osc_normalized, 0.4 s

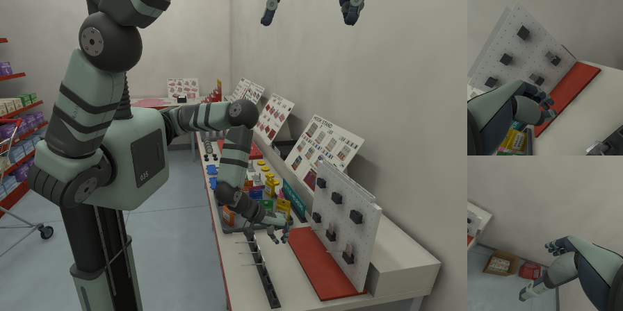R 526 -212 1554, 0 0 -100, 100 0 0, 81, tips 13 -10 103, 18 89 104, 3 89 105, -11 90 102. L 487 125 941, 21 11 -97, -87 -43 -23, 7, tips 13 -29 105, 20 -49 105, 5 -49 105, -9 -34 55. Base. Camera 545 -596 1523, -26 89 -38, 96 28 0

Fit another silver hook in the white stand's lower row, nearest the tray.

[-0.002, -0.007, -0.001, 0.000, 0.000, 0.000, -1.00, 0.000, 0.000, 0.000, 0.000, 0.000, 0.000, 0.000, 0.000, 0.000, 0.000, 0.000, 0.000, -0.233, -0.164, -0.194, -0.066, 0.120, -0.015, 0.82, 0.000, 0.000, 0.000, 0.000, 0.000, 0.000, 0.000, 0.000, 0.000, 0.000, 0.000, 0.000, 0.000, 0.000, 0.000]
